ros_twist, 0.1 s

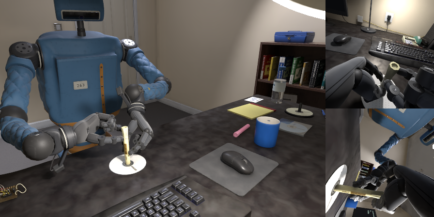R 668 -105 111, 53 82 -20, -77 57 30, 19, tips 17 22 123, 26 71 125, 6 44 75, -13 40 67. L 679 -80 46, 16 -69 -70, -91 -38 16, 4, tips 15 -31 123, 24 -57 124, 6 -44 68, -13 -42 60. Camera 1236 -378 407, -74 58 -33, 62 79 -1

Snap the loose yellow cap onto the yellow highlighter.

right_twist: {linear: {x: -0.073, y: -0.106, z: 0.107}, angular: {x: -0.45, y: 0.23, z: -0.01}}
right_gripper: {position: 0.018}
right_thumb: {thumb_x: 0.000, thumb_y: 0.000, thumb_z: 0.000}
right_index: {index_x: 0.000, index_y: 0.000, index_z: 0.000}
right_middle: {middle_x: 0.000, middle_y: 0.000, middle_z: 0.000}
right_ring: {ring_x: 0.000, ring_y: 0.000, ring_z: 0.000}
left_twist: {linear: {x: 0.000, y: 0.000, z: 0.000}, angular: {x: 0.00, y: 0.00, z: 0.00}}
left_gripper: {position: 0.000}
left_thumb: {thumb_x: 0.000, thumb_y: 0.000, thumb_z: 0.000}
left_index: {index_x: 0.000, index_y: 0.000, index_z: 0.000}
left_middle: {middle_x: 0.000, middle_y: 0.000, middle_z: 0.000}
left_ring: {ring_x: 0.000, ring_y: 0.000, ring_z: 0.000}
